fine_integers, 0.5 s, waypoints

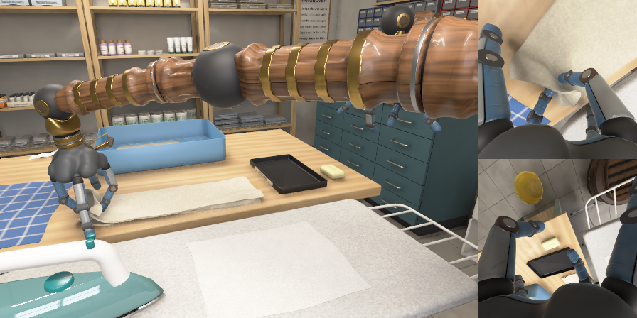R 677 -71 182, 0 0 -100, -34 94 0, 75, tips 0 -47 179, 146 0 158, 0 47 179, -146 0 158. L 748 752 21, 5 -12 -99, 0 -99 12, 9, tips 0 15 175, 128 0 171, 1 -13 174, -125 0 172. Camera -67 622 424, 89 -29 -35, -32 -95 -2
67746,-7070,18231,5398,-30917,-22,7501,0,-4744,17858,14571,-11,15779,-5,4717,17855,-14588,17,15774,74793,75156,2060,30204,82,780,878,0,1529,17547,12768,10,17148,50,-1309,17427,-12453,18,17249

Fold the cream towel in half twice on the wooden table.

67767,-7082,18222,5398,-30917,-23,7509,0,-4809,17844,14631,-12,15782,-7,4726,17849,-14625,19,15757,74765,74848,1883,29786,87,1130,0,0,164,16972,13507,9,16593,6,218,16467,-13529,16,16566
